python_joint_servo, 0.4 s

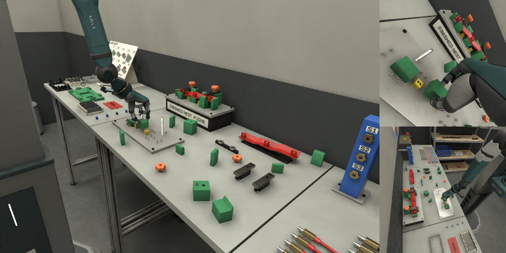R joints 105 50 119 -28 -20, -70 -488 46, -21 0 -98, 1 -100 0, 17, tips 16 24 124, 15 68 125, 7 45 63. Torso joints 795. Base. Camera -889 -35 445, 69 -60 -42, -65 -76 3
arm.servo_j([1.837, 0.879, 2.077, -0.491, -0.345])
arm.gripper.move(0.017)
arm.move_thumb(0.016, 0.024, 0.124)
arm.move_index(0.015, 0.068, 0.125)
arm.move_middle(0.007, 0.045, 0.063)
torso.move(0.795)
base.move(0.000, 0.000, 0.000)

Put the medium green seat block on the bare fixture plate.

arm.servo_j([1.834, 0.894, 2.072, -0.502, -0.343])
arm.gripper.move(0.002)
arm.move_thumb(0.017, 0.043, 0.119)
arm.move_index(0.018, 0.049, 0.119)
arm.move_middle(0.007, 0.045, 0.062)
